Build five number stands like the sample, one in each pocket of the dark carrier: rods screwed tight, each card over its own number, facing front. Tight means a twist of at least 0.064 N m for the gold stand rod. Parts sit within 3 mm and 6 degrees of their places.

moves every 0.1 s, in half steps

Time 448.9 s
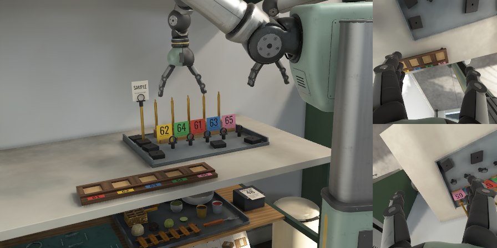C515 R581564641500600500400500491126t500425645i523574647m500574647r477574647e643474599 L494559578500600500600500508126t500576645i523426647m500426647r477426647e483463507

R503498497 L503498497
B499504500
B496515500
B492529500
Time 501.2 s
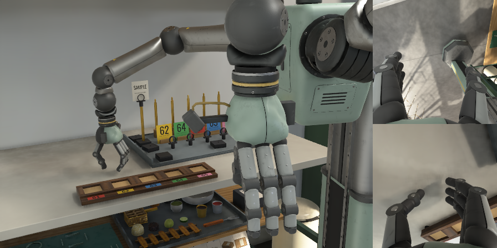C515 R430622569503600500599497487043t500469645i523530646m500530647r477530647e488517598 L522559372500600500486500599126t500576645i523426647m500426647r477426647e594464366

R509484505498498501500t500493500i500507500m500507500r500507500
R515474509499496503500t500492500i500508500m500508500r500508500
R521464513501492502500
R528454518501490502500t500496500
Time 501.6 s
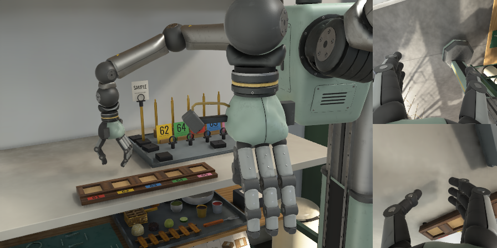C515 R433617571502600499600498490057t500462645i523537646m500537647r477537647e491515602 L522559372500600501486500599126t500576645i523426647m500426647r477426647e594464366

R536450521500488504500
R551462528499482503500
R566474536500476500500
R572488540499474498500
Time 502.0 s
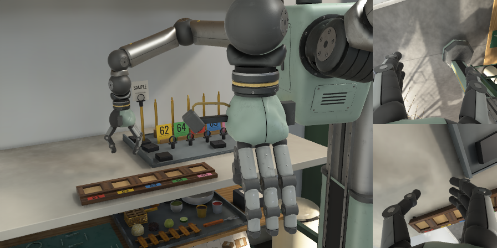C515 R443609577500600500600500504060t500460645i523538646m500538647r477538647e501511614 L522559372500600501486500599126t500576645i523426647m500426647r477426647e594464366

R578494542499472498500
R583496544501472497500e564498551
R583496544501472497500
R580498543499472498500
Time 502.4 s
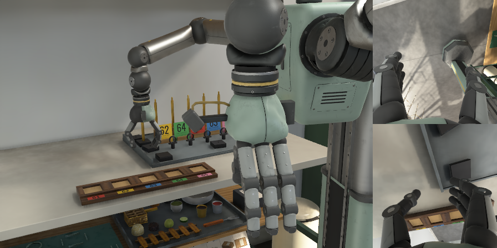C515 R460608586501600500597499524060t500460645i523538646m500538647r477538647e515511625 L522558372500600500486500599126t500576645i523426647m500426647r477426647e593464365

R578500542499474498500
R564508535500478500500
R549518527502482499500
R526530515
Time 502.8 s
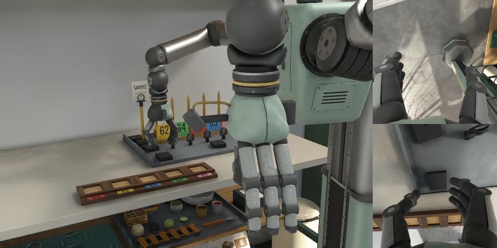C515 R474610594501600500591499541060t500460645i523538646m500538647r477538647e529514632 L522558372500600500486500599126t500576645i523426647m500426647r477426647e593464365

R509536505
R503530501
R502518499
hold
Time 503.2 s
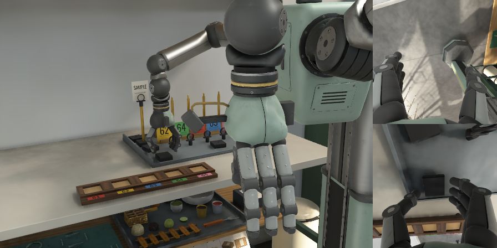C515 R475617594502600501591498541060t500460645i523538646m500538647r477538647e528515632 L521559372500600500486500599126t500576645i523426647m500426647r477426647e593464365

R502500499
hold
hold
hold
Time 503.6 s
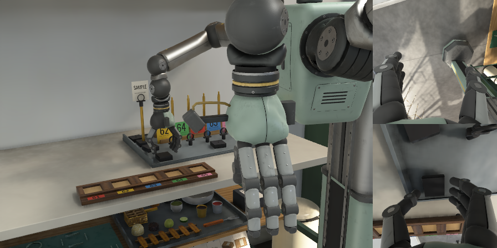C515 R475617594502600500591498541060t500460645i523538646m500538647r477538647e528515632 L522558372500600500486500599126t500576645i523426647m500426647r477426647e593464365

hold
R502502499
R502506499
R501512502
